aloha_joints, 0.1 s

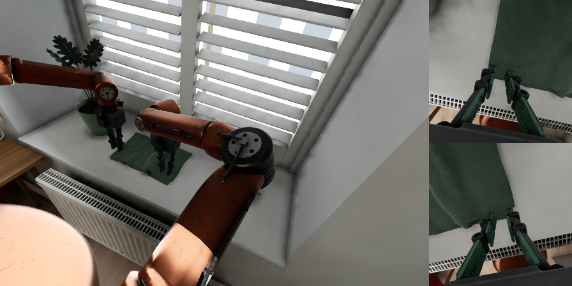R joints 135 46 -97 101 112 -74 77, 709 -10 61, -4 1 -100, -1 -100 -1, 22. L joints 133 72 -112 88 -66 76 -145, 722 249 60, -4 0 -100, 1 -100 0, 22. Torso joints 22. Camera 248 -325 693, 73 21 -65, 38 -92 13
[2.328, 1.263, -1.960, 1.528, -1.148, 1.319, -2.531, 0.16, 2.350, 0.810, -1.702, 1.757, 1.958, -1.291, 1.345, 0.16, 0.022]

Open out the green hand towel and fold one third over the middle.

[2.325, 1.319, -1.969, 1.659, -1.182, 1.271, -2.414, 0.16, 2.341, 0.829, -1.718, 1.847, 1.926, -1.249, 1.424, 0.16, 0.022]
